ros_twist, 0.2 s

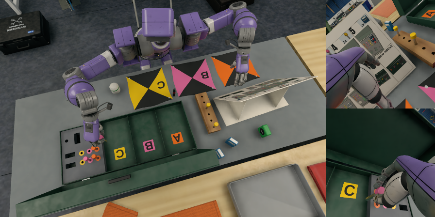R 552 -404 197, -1 0 -100, 93 -37 -1, 12, tips 15 31 124, 24 55 125, 6 61 125, -10 43 56. L 380 359 151, 0 0 -100, -98 17 0, 96, tips 15 12 123, 21 -106 124, 4 -106 125, -13 -107 122. Base. Camera 815 -153 1022, -37 8 -93, 26 97 -2

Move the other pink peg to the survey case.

right_twist: {linear: {x: 0.022, y: -0.210, z: -0.005}, angular: {x: -0.01, y: -0.01, z: -0.40}}
right_gripper: {position: 0.000}
right_thumb: {thumb_x: 0.000, thumb_y: 0.000, thumb_z: 0.000}
right_index: {index_x: 0.000, index_y: 0.000, index_z: 0.000}
right_middle: {middle_x: 0.000, middle_y: 0.000, middle_z: 0.000}
right_ring: {ring_x: 0.000, ring_y: 0.000, ring_z: 0.000}
left_twist: {linear: {x: 0.000, y: 0.000, z: 0.000}, angular: {x: 0.00, y: 0.00, z: 0.00}}
left_gripper: {position: 0.096}
left_thumb: {thumb_x: 0.000, thumb_y: 0.000, thumb_z: 0.000}
left_index: {index_x: 0.000, index_y: 0.000, index_z: 0.000}
left_middle: {middle_x: 0.000, middle_y: 0.000, middle_z: 0.000}
left_ring: {ring_x: 0.000, ring_y: 0.000, ring_z: 0.000}
cmd_vel: {linear: {x: 0.000, y: 0.000}, angular: {z: 0.00}}
